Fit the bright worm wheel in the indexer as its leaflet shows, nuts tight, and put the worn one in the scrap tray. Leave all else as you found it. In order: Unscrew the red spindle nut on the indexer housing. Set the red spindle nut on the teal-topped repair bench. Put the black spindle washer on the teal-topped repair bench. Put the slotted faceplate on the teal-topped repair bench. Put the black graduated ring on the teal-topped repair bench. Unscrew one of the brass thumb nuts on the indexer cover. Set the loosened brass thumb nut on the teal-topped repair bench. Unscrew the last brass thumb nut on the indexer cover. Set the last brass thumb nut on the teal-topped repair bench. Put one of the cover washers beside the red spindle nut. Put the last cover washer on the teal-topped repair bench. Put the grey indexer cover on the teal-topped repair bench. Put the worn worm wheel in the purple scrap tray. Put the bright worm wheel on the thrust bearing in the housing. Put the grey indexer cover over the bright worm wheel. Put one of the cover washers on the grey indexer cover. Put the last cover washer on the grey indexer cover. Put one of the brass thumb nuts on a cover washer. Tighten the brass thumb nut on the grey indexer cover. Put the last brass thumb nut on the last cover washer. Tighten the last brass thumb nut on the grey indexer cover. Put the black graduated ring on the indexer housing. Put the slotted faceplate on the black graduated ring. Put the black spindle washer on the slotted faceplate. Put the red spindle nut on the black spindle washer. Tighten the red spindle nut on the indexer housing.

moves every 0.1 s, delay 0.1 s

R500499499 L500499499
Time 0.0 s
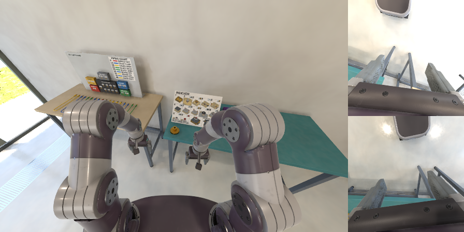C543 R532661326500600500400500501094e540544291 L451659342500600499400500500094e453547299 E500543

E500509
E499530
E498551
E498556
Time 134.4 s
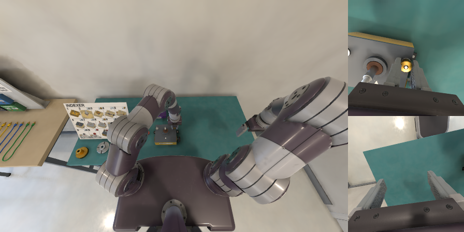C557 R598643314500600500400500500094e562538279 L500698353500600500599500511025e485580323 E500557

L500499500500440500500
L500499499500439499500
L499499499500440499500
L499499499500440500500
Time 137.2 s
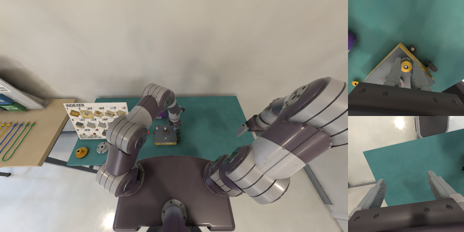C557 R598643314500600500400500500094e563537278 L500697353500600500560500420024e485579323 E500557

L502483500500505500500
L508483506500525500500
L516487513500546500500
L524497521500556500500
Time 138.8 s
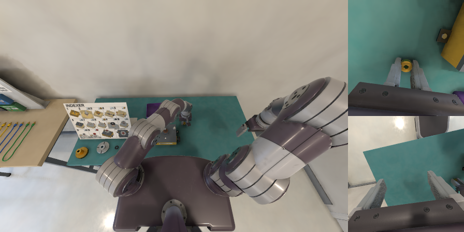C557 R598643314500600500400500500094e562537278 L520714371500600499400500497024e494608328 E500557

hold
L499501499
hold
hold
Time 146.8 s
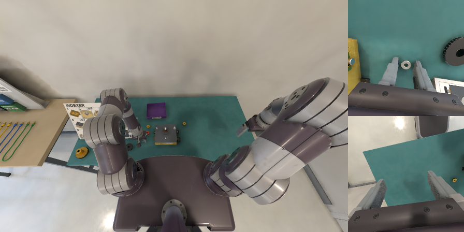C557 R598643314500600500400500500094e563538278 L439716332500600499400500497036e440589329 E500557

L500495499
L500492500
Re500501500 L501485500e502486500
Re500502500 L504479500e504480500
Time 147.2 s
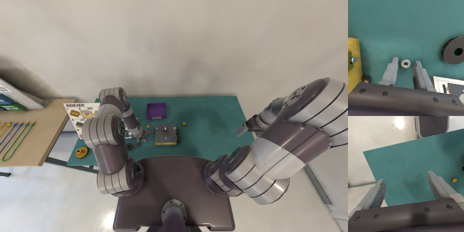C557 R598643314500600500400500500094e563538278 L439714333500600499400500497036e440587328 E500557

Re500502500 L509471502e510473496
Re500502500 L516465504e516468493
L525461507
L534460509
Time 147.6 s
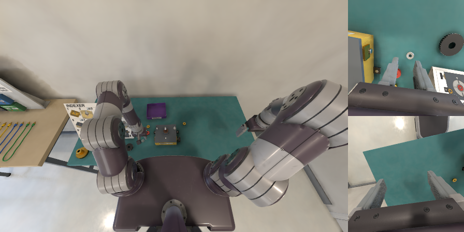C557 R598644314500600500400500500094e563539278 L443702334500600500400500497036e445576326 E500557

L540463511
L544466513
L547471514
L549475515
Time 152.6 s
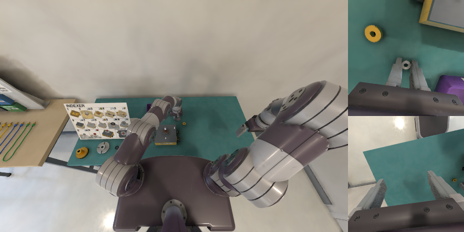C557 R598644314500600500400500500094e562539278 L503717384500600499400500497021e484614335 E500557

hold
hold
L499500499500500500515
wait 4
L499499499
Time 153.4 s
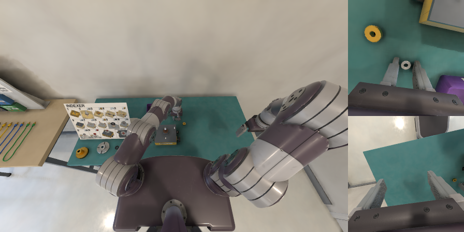C557 R598644314500600500400500500094e562539278 L503717384500600499400500497036e484614335 E500557

hold
L500497499
L499496499
L499493499
L499490499500502500500
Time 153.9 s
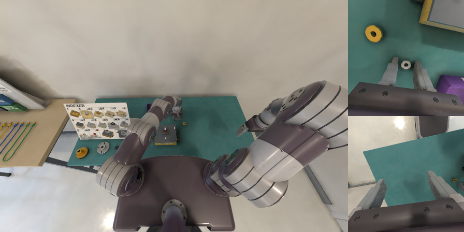C557 R598644314500600500400500500094e562539278 L503716383500600499400500497036e484613335 E500557

L499485498500512500500
L498479497500524500532
L497470494500529500500
L495463491500530500500
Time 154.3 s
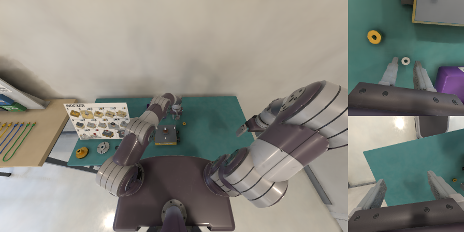C557 R598644314500600500400500500094e562539278 L503710383500600499401500515038e484607335 E500557

L490458484500530500500
L486457476500530501500
L482461469499529501500
L479466464499529501500
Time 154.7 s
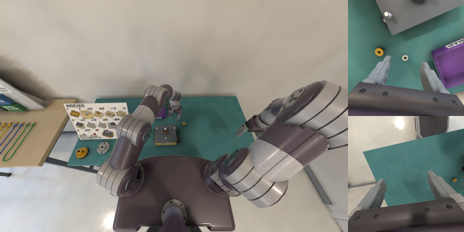C557 R598644314500600500400500500094e562539278 L500693377500600501417500556068e482586331 E500557

L477474459499530501500
L476481457499530501500
L476489458499530501500
L477496461499530501500
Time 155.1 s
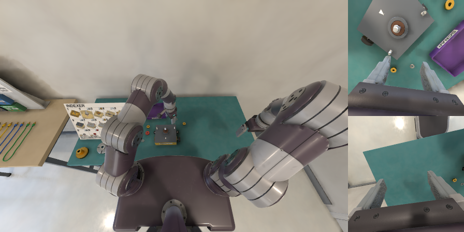C557 R598644314500600500400500500094e562539278 L491682360500600501450499587068e477567322 E500557

L482504469499530501500
L487511478499527501500
L493515488499517500500
L497518496
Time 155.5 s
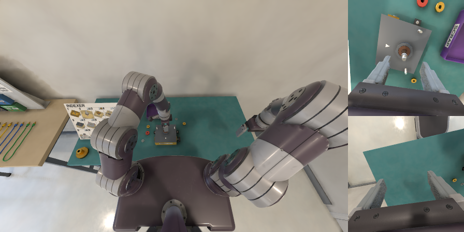C557 R598644314500600500400500500094e562539278 L484683347499600501491499600068e474563319 E500557

L499522499
L499524499
L499523499
L499520499
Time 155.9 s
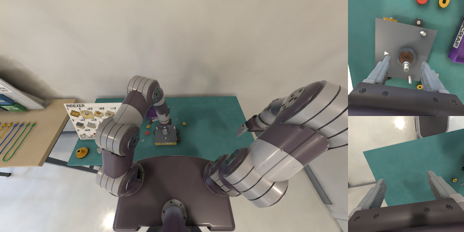C557 R598644314500600500400500500094e562539278 L483691346499600500497500600068e475570322 E500557

L499515499
L499512498
L500508499
L500504499500500500477
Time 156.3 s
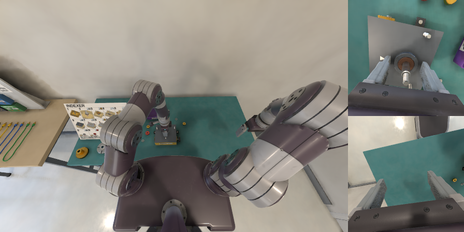C557 R598644314500600500400500500094e562539278 L483700346499600500496500600068e476577325 E500557

L499501499
hold
hold
hold
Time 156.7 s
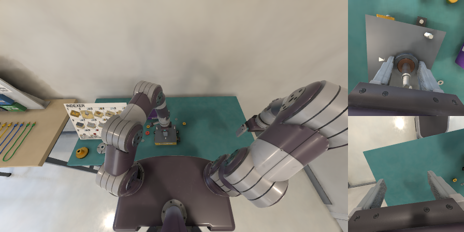C557 R598644314500600500400500500094e562539278 L483701346499600499496501600054e476578326 E500557

hold
L499496499
L499492499
L500486499
L500480499
L499473499
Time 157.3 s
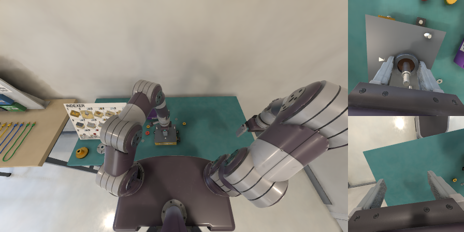C557 R598644314500600500400500500094e562539278 L483699346499600500496500600054e476575324 E500557

L499468499
L499465499
L502464499
L514467499500500500500
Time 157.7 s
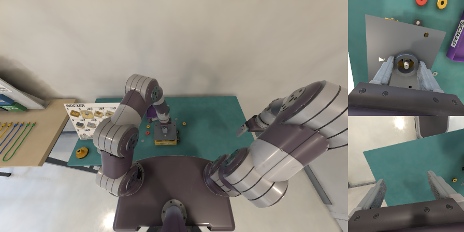C557 R598644314500600500400500500094e562539278 L483686346499600500497500600054e474565319 E500557

L529474499
L541485499
L547496499
L550504499
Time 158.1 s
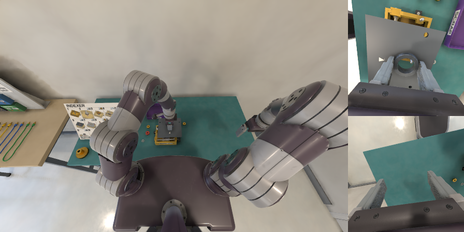C557 R598644314500600500400500500094e562539278 L494676346499600500496500600054e479559314 E500557

L549509499
L547513498
L545517498
L543521498
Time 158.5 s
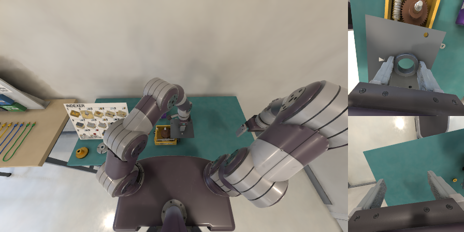C557 R598644314500600500400500500094e562539278 L515680346498600500496500600054e491567313 E500557

L541525498
L537530499
L533534499
L524534498
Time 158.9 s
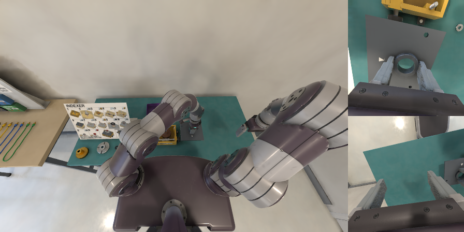C557 R598644314500600500400500500094e561539278 L532692347498600500496500600054e503581314 E500557

L515532499
L508527499
L503520499
L500515499
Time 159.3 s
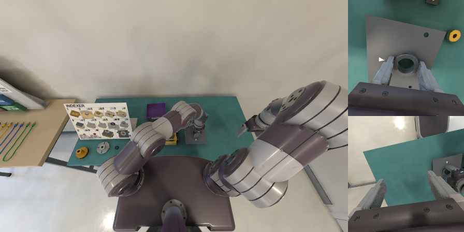C557 R597644314500600500400500500094e561539278 L540706346499600500496500600054e508596315 E500557

L499513499
L499510499
L499507499
L499504499
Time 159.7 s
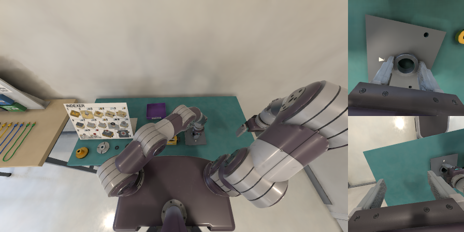C557 R597644314500600500400500500094e561539278 L540713347499600500497500600054e509602315 E500557

L499501499
hold
L499500499
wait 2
L499498499
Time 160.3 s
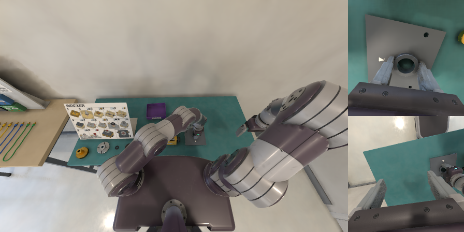C557 R598644314500600500400500500094e562539278 L540714347499600500496500600054e509604316 E500557

hold
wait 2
L499499499500500500514
hold
hold
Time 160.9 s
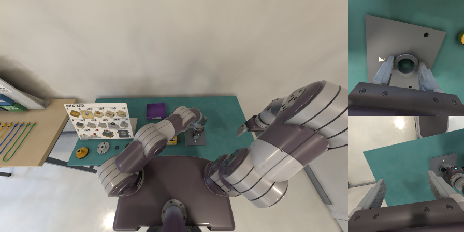C557 R598644314500600500400500500094e561539278 L540714347499600500496500600056e509603315 E500557

hold
L499499499
L499497499
L499494499
L499489499
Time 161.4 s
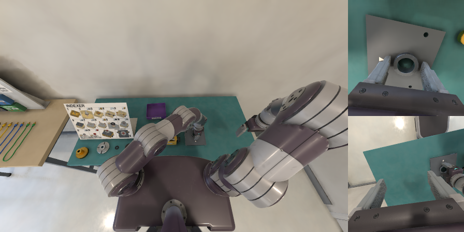C557 R598644314500600500400500500094e562539278 L540714347499600500496500600068e509603315 E500557

L498483499500496500500
L495476499500484500500
L489470500500474500482
L478466500500471500500
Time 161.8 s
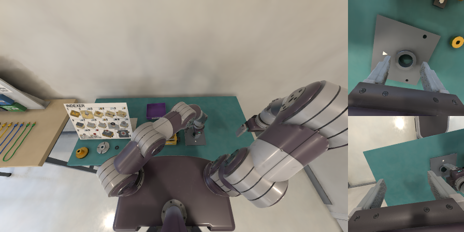C557 R598644314500600500400500500094e561539278 L539706347499600500481500598067e508597315 E500557

L468465499500470500500
L458466499499470500500
L452470499499470500500
L449474499499470501500
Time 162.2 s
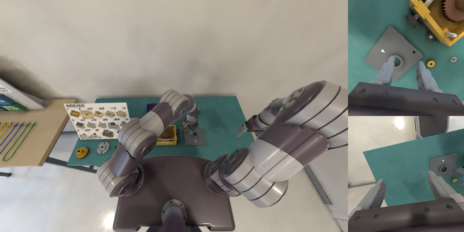C557 R598644314500600500400500500094e562539278 L525691347500600500441500580050e500580315 E500557

L447478499499470501500
L445482500500470501500
L445486500500470501500
L447491499499470501500
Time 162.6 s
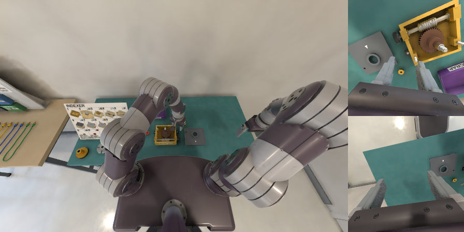C557 R598644314500600500400500500094e562539278 L502683346500600500411500546050e486567315 E500557

L453497499499470501500
L463504500500470501500
L475511499500475501500
L488517499500486500500
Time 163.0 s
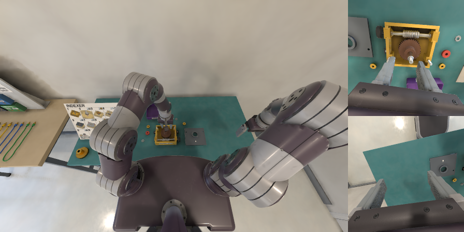C557 R598644314500600500400500500094e562539278 L486682346500600499400500509050e475563317 E500557

L496521499
L499525500
L499527499
L499524499
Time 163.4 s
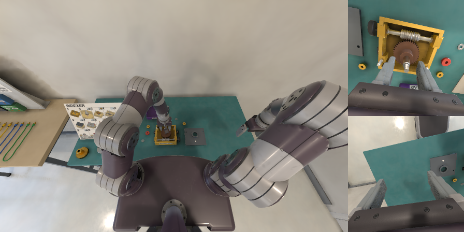C557 R598644314500600500400500500094e562539278 L483693346500600499400500497050e475570322 E500557

L499520499
L499516498
L499512499
L499507499
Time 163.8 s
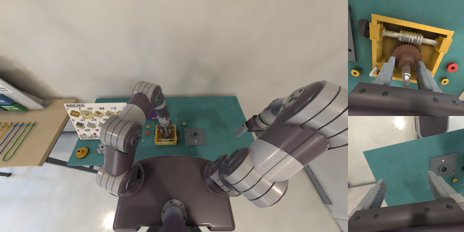C557 R598644314500600500400500500094e562539278 L483701346500600499400500497050e476577325 E500557

L499504499500500500478
hold
hold
hold
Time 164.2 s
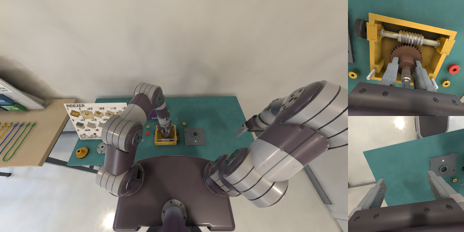C557 R598644314500600500400500500094e562539278 L483703346500600499400500497036e476580326 E500557

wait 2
L500496499
L500492499
L500485499
L499479499
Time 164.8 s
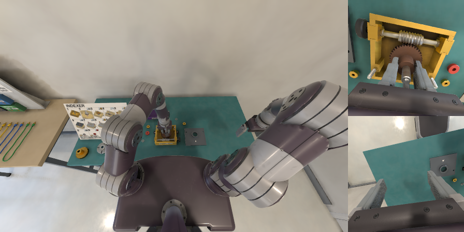C557 R598644314500600500400500500094e562539277 L483702346500600499400500497036e476579325 E500557

L499471499
L500466499
L500464499
L499463499
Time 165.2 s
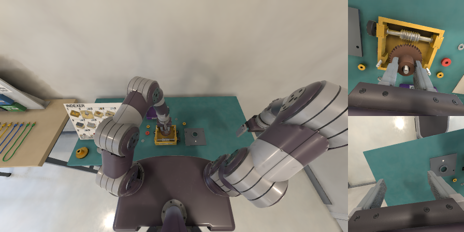C557 R598644314500600500400500500094e562539278 L483690346500600499400500497036e475570321 E500557

L500460499
L499462502
L492470515
L484479531
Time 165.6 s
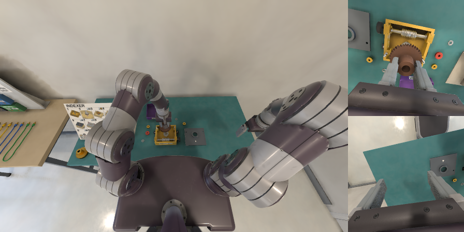C557 R598644314500600500400500500094e562539278 L483675347500600499400500497036e472559315 E500557

L479490542
L477499546
L477504547
L477507546
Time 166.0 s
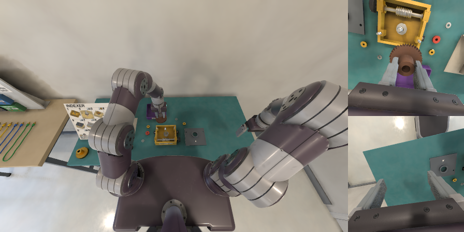C557 R598644314500600500400500500094e562539278 L474673365500600498400500497036e466561320 E500557

L477510545
L478513544
L479518542
L481521538
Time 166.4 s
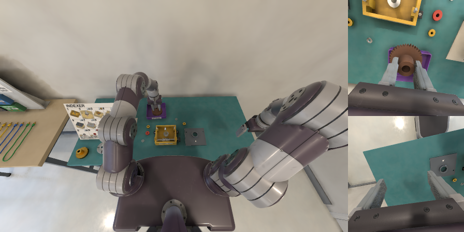C557 R598644314500600500400500500094e562539277 L465680384500600498400500497036e461574331 E500557

L485522529
L490522520
L494518511
L497513505
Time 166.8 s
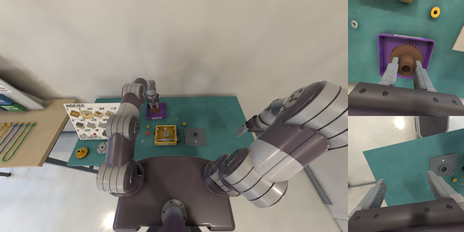C557 R598644313500600500400500500094e562539277 L459689394500600498400500497036e457591338 E500557

L499508501
L500506499
hold
L500498499
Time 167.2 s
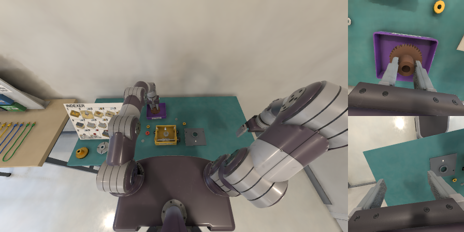C557 R598644314500600500400500500094e562539277 L459695396500600499400500497036e457597340 E500557

hold
hold
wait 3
L500495498
hold
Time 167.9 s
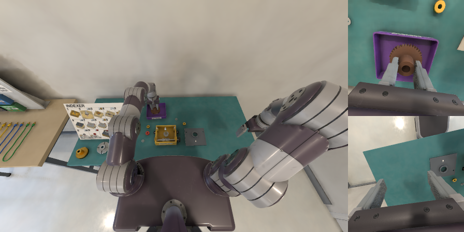C557 R598644314500600500400500500094e562539277 L459696396500600499400500497036e457598340 E500557

L500496499
hold
L500497499
L500500498
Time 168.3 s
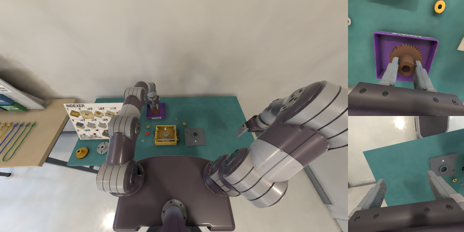C557 R598644314500600500400500500094e562539277 L459695396500600499400500497036e457598340 E500557

L500505498
L499509499
L499511499
L500513499
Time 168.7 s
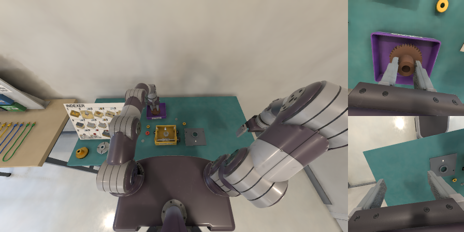C557 R598644314500600500400500500094e562539277 L459700396500600499400500497036e457601340 E500557

L500513498
L500510499
L500507499
L500504499
